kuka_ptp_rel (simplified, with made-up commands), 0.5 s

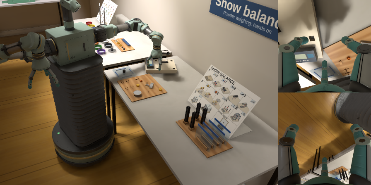R joints 125 67 -93 123 -113 135 99, 339 -328 304, 0 0 -100, 0 100 0, 142, tips 0 -82 147, 71 41 147, -71 41 147. L joints 99 99 -104 108 -127 103 -38, 297 572 84, 0 2 -100, 96 -26 0, 98, tips 0 58 147, 49 -28 147, -49 -28 147. Torso joints 279. Base. Camera 1520 -662 1029, -62 54 -58, 64 77 2

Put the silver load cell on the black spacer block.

R: PTP_REL {A1 0.02, A2 0.04, A3 0.08, A4 0.09, A5 0.01, A6 0.06, A7 0.03}
L: PTP_REL {A1 -4.43, A2 -15.75, A3 0.04, A4 7.56, A5 2.25, A6 -6.14, A7 20.79}
L: GRIP(96.4)
L: SET_thumb({thumb_x 0.0, thumb_y -3.1, thumb_z 0.1})
L: SET_index({index_x 2.2, index_y -1.2, index_z 0.0})
L: SET_middle({middle_x -2.3, middle_y -1.1, middle_z 0.0})
